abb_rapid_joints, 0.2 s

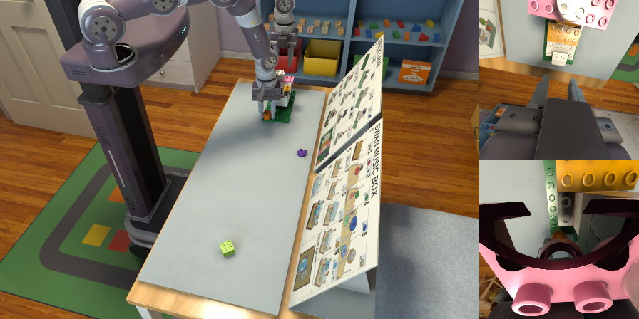R joints -37 76 7 77 -2 20 -63, 418 76 39, 1 0 -100, 98 20 1, 31. L joints 10 44 25 94 0 17 -98, 437 258 144, -1 0 -100, -100 -4 1, 39. Torso joints 811. Base. Camera 674 -967 873, -24 67 -70, 96 28 -6
T_ROB_R: MoveAbsJ [-36.7,75.9,6.7,76.9,-1.5,20.0,-63.3], vmax, fine, tool0;
T_ROB_R: g_MoveTo 30.6;
T_ROB_L: MoveAbsJ [10.3,44.2,25.1,93.8,-0.3,17.3,-97.8], vmax, fine, tool0;
T_ROB_L: g_MoveTo 39.4;
Set_torso [810.9];
Set_base [0.0,0.0,0.0];

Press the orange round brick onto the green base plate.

T_ROB_R: MoveAbsJ [-36.7,78.0,6.6,75.0,-1.4,20.0,-63.4], vmax, fine, tool0;
T_ROB_R: g_MoveTo 0.1;
T_ROB_L: MoveAbsJ [10.4,44.4,24.9,93.4,-0.3,17.8,-97.9], vmax, fine, tool0;
Set_torso [809.9];
Set_base [0.0,0.1,0.0];
